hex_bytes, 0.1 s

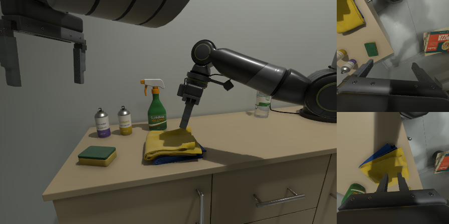R 42 182 480, -30 95 -5, -20 -11 -97, 26. L -226 20 324, -15 99 -4, -37 -9 -92, 110. Camera 286, -1 29 96, 100 4 0

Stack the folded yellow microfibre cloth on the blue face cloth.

78A78081C820876771C47800800800800800800000
